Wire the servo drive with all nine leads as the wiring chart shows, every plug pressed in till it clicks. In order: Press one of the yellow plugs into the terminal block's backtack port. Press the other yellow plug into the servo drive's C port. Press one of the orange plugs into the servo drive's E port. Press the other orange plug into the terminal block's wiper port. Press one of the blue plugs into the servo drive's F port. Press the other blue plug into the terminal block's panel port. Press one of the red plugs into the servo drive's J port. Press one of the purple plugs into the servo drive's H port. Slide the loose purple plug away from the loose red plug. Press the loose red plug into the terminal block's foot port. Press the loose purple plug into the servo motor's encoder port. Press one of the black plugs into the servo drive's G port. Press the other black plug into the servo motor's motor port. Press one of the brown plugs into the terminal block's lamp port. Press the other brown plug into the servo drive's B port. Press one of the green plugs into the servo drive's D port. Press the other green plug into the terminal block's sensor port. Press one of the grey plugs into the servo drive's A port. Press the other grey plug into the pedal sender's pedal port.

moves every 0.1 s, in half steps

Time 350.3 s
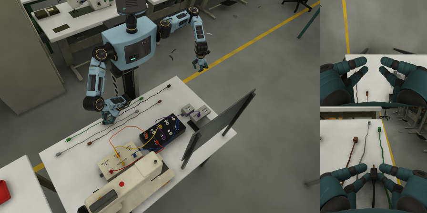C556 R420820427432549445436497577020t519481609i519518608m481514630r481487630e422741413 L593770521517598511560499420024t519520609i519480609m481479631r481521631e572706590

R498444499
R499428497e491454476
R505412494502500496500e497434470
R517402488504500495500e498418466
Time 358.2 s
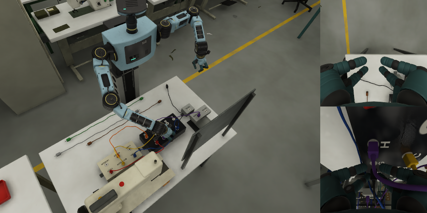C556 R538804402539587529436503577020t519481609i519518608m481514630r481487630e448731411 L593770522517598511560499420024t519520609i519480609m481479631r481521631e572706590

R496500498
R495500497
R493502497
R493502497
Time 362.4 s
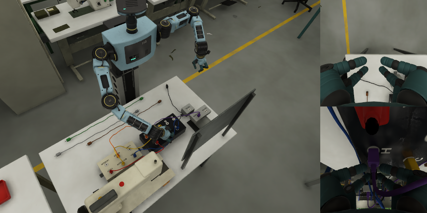C556 R537806402547581535436503577020t519481609i519518608m481514630r481487630e446735412 L593770522517598511560499420024t519520609i519480609m481479631r481521631e572706590

hold
R493502497
hold
hold
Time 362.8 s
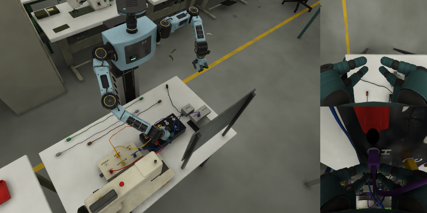C556 R536806401547581536436503577020t519481609i519518608m481514630r481487630e446735412 L593770522517598511560499420024t519520609i519480609m481479631r481521631e572706590

R495502497
hold
hold
hold
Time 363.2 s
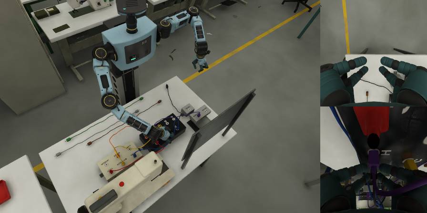C556 R536806401547581536436503577020t519481609i519518608m481514630r481487630e446735412 L593770522517598511560499420024t519520609i519480609m481479631r481521631e572706590

hold
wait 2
R496502500497500501500
R497502501495500506500
R497502501490500511500
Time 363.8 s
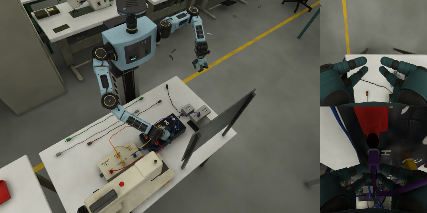C556 R536806401546582534436503577020t519481609i519518608m481514630r481487630e445735412 L593770522517598511560499420024t519520609i519480609m481479631r481521631e572706590

R498502499490500513500
R498502499489500515500
R498502499489500515500
R498502499490500513500
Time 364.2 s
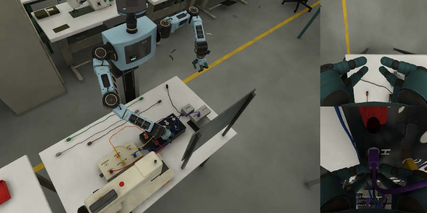C556 R536806401539587529436503577020t519481609i519518608m481514630r481487630e448733411 L593770522517598511560499420024t519520609i519480609m481479631r481521631e572706590

hold
hold
hold
R496504500
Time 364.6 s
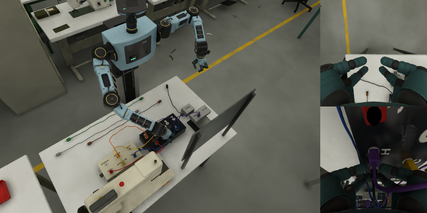C556 R536806401537589528436503577020t519481609i519518608m481514630r481487630e448732411 L593770522517598511560499420024t519520609i519480609m481479631r481521631e572706590

hold
hold
hold
R496506498
R496510498
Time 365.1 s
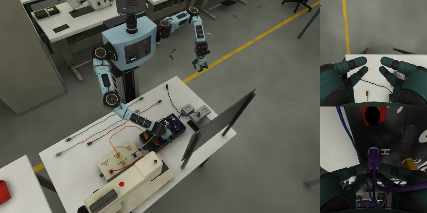C556 R536807401537589528436503577020t519481609i519518608m481514630r481487630e448732411 L593770522517598511560499420024t519520609i519480609m481479631r481521631e572706590

R496512498
hold
R497512501
R497512501
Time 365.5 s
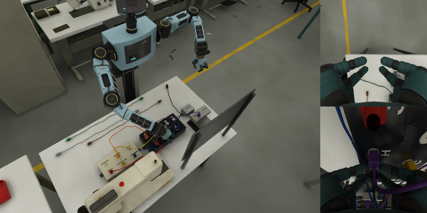C556 R536807401537588528436503577020t519481609i519518608m481514630r481487630e449732412 L593770522517598511560499420024t519520609i519480609m481479631r481521631e572706590

hold
R498512499
R498512499
hold
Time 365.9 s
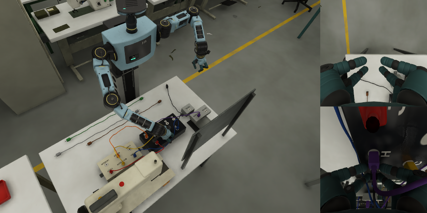C556 R536808401537588528436503577020t519481609i519518608m481514630r481487630e449733412 L593770522517598511560499420024t519520609i519480609m481479631r481521631e572706590

R497510501
R497510501
R497512501
hold
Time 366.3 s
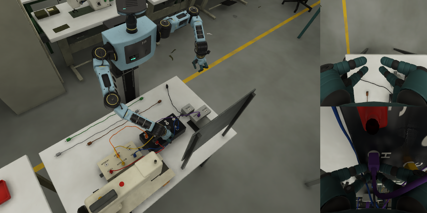C556 R536809401537588528436503577020t519481609i519518608m481514630r481487630e449733412 L593770522517598511560499420024t519520609i519480609m481479631r481521631e572706590

R498512499
hold
hold
hold
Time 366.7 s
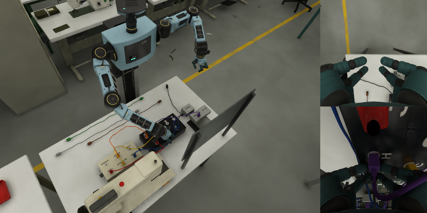C556 R536809401537588528436503577020t519481609i519518608m481514630r481488630e449733412 L593770522517598511560499420024t519520609i519480609m481479631r481521631e572706590

R498502499
R497504501
hold
R497502501
R497500501
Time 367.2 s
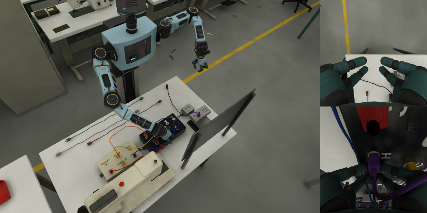C556 R536809401537589528436503577020t519481609i519518608m481514630r481487630e449733412 L593770522517598511560499420024t519520609i519480609m481479631r481521631e572706590

hold
R497500501
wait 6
Rm500509499r500491499
Rm500508499r500493498
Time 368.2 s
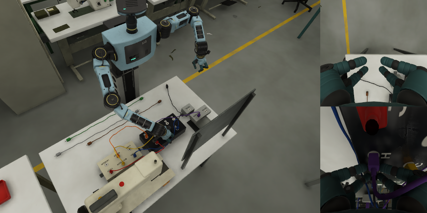C556 R536809401537589528436503577020t519481609i519518608m481515630r481486630e449733412 L593770522517598511560499420024t519520609i519480609m481479631r481521631e572706590

Rm500507498r500493498
Rm500506500r500493500
Rm500502501r500497502
Rm500500502
Rr500501502
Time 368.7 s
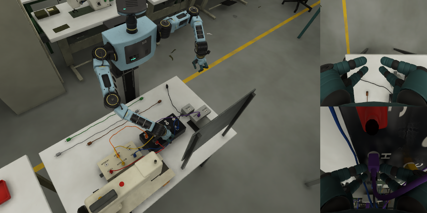C556 R536809401537589527436503577020t519481609i519518608m481522630r481478630e449733412 L593770522517598511560499420024t519520609i519480609m481479631r481521631e572706590

hold
Rm500499501
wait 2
R497488501
R497478501
